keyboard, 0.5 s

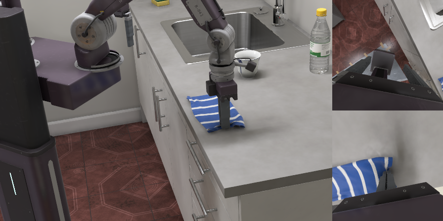R 102 772 1394, 0 100 1, 22 1 -98, 2. L -232 659 1846, 0 100 0, 83 0 -55, 110. Camera 787, -4 46 89, 100 9 0

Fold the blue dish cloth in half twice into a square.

R> a5 r50 w21 k2 x2
